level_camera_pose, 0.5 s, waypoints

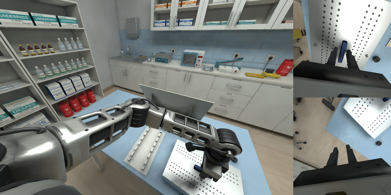R 426 390 22, 0 100 0, -34 0 94, 26. L 237 481 172, 0 100 0, 54 0 84, 29. Base. Camera 539, 0 55 83, 100 0 0
R606597256500600500466500594026 L559620293500600500554500584029 B500500500

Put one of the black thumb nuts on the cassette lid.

R608605283500600500443500582044 L540609304500600500540500592029
